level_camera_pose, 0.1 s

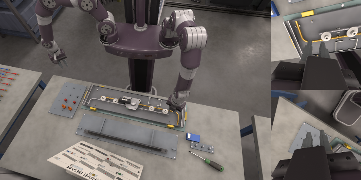R -532 853 707, 1 100 0, 88 -1 48, 24. L 210 897 374, -1 100 1, -82 -1 57, 22. Base. Camera 1015, -2 87 50, 100 2 0
R367713427501600500588499548024 L552724343499600501418499557022 B500500500

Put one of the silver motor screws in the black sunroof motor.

L566725339500600501408500538022
